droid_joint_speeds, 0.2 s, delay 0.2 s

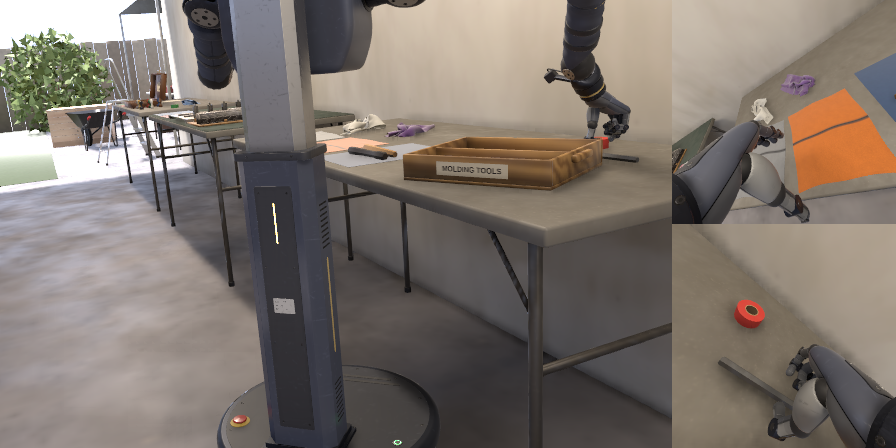R joints 61 93 -102 97 33 -35 89, 390 -614 834, 0 0 -100, 73 -69 0, 26, tips 16 17 108, 16 73 108, 6 44 74, -10 40 66, -21 39 59. L joints 53 28 -5 68 45 -90 -31, 670 350 1022, 0 0 -100, -86 50 0, 96, tips 15 12 123, 21 -106 124, 4 -106 125, -13 -107 122, -28 -104 102. Torso joints 736. Base. Camera -1280 -552 1086, 90 35 -25, 34 -94 -8

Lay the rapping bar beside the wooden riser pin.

[-0.01, -0.01, -0.01, -0.01, -0.01, 0.01, 0.01, 0.81, 0.000, -0.008, 0.001, -0.001, -0.005, 0.000, 0.000, 0.000, 0.000, 0.000, 0.000, 0.000, 0.000, 0.000, 0.000, 0.00, 0.00, 0.00, -0.01, 0.00, 0.00, 0.00, 0.00, 0.000, 0.000, 0.000, 0.000, 0.000, 0.000, 0.000, 0.000, 0.000, 0.000, 0.000, 0.000, 0.000, 0.000, 0.000, 0.000, 0.000, 0.000, 0.00]
